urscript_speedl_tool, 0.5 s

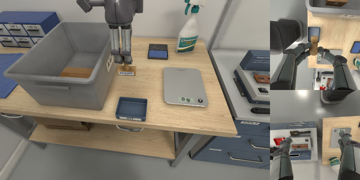R 405 157 213, 0 100 0, -99 0 13, 126, tips 0 -75 146, 12 74 147, -12 74 147. L -30 201 292, -1 100 0, 13 0 99, 12, tips 0 15 145, 12 -15 146, -12 -14 146. Camera 454, -3 76 65, 100 4 0

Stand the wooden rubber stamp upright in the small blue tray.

speedl(in_tool([-0.001, 0.000, 0.000, 0.00, 0.00, 0.00]), a=5) # right
rq_move(0) # right
set_thumb([0.000, 0.000, 0.000]) # right
set_index([0.000, 0.000, 0.000]) # right
set_middle([0.000, 0.000, 0.000]) # right
speedl(in_tool([-0.016, -0.015, 0.144, 0.00, -0.01, 0.00]), a=5) # left
rq_move(255) # left
set_thumb([0.000, 0.000, 0.000]) # left
set_index([0.000, 0.000, 0.000]) # left
set_middle([0.000, 0.000, 0.000]) # left
